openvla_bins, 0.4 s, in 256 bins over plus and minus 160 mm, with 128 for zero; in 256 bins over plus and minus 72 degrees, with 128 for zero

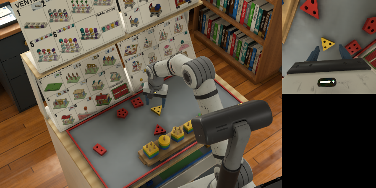R 71 46 1848, 3 68 74, -97 -14 18, 66. Base. Camera 2299, -3 -67 -74

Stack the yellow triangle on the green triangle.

128 132 132 128 128 127 153 128 128 128
